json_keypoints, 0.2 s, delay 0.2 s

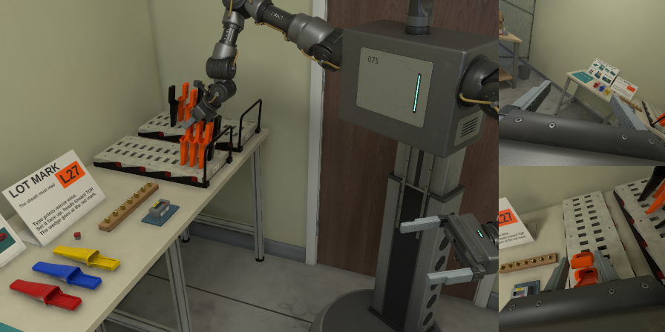R 356 -699 224, 36 -63 -69, -87 -49 0, 48. L 468 337 336, 84 -53 -7, -52 -84 16, 110. Base. Camera 1074 658 871, -51 -71 -49, -80 60 -4
{"right": {"points": [313.4, -622.8, 306.7, 385.8, -681.7, 224.0, 326.3, -715.5, 224.2]}, "left": {"points": [366.9, 400.5, 344.3, 434.8, 282.1, 346.5, 501.7, 391.5, 325.1]}, "base": [0.0, 0.0, 0.000]}

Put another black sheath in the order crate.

{"right": {"points": [313.6, -623.1, 323.3, 386.3, -681.9, 240.6, 326.3, -716.0, 240.8]}}
